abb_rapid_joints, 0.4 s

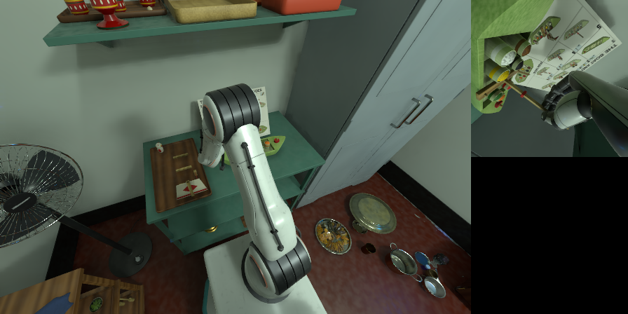R joints -8 35 119 -142 89 37, 642 -192 191, 1 -100 0, 100 1 -9, 4, tips 22 52 177, 34 78 177, 9 76 178, -14 61 79, -31 59 72. Torso joints 505. Base. Camera 15 129 788, 61 -23 -76, -35 -94 0
MoveAbsJ [-8.0,35.2,118.7,-141.7,88.7,36.6], vmax, fine, tool0;
g_MoveTo 3.8;
Set_thumb [21.8,51.8,176.8];
Set_index [33.7,78.1,177.5];
Set_middle [9.1,75.7,177.9];
Set_ring [-14.4,60.6,79.2];
Set_little [-30.9,59.2,72.1];
Set_torso [505.0];
Set_base [0.0,0.0,0.0];

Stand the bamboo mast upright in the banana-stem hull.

MoveAbsJ [-7.9,35.2,118.7,-141.4,88.3,36.8], vmax, fine, tool0;
g_MoveTo 0.0;
Set_thumb [21.4,60.8,173.9];
Set_index [32.6,74.8,176.9];
Set_middle [8.4,70.8,175.1];
Set_ring [-14.9,60.5,79.2];
Set_little [-30.2,59.1,72.2];
Set_base [0.1,-0.1,0.0];
